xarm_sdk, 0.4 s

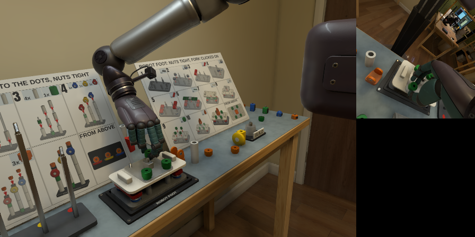R 494 101 79, 0 0 -100, -100 3 0, 22, tips 15 28 124, 24 66 125, 7 65 125, -10 40 66, -21 39 60. Base. Camera 54 396 329, 71 -63 -31, -68 -73 -6
arm.set_servo_cartesian([494.0, 101.4, 78.5, -180.0, -0.2, -91.9])
arm.set_gripper_position(199)
arm.move_thumb(15.0, 28.0, 124.4)
arm.move_index(23.8, 65.8, 125.1)
arm.move_middle(6.7, 65.2, 125.3)
arm.move_ring(-9.5, 39.9, 65.9)
arm.move_little(-21.0, 38.8, 60.0)
base.move(0.0, 0.0, 0.0)

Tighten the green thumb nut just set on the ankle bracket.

arm.set_gripper_position(0)
arm.move_thumb(17.1, 48.8, 117.5)
arm.move_index(22.3, 56.0, 122.1)
arm.move_middle(5.7, 54.3, 121.1)
arm.move_ring(-9.5, 40.4, 63.9)
arm.move_little(-21.0, 38.8, 57.5)
base.move(-0.1, 0.0, 0.0)
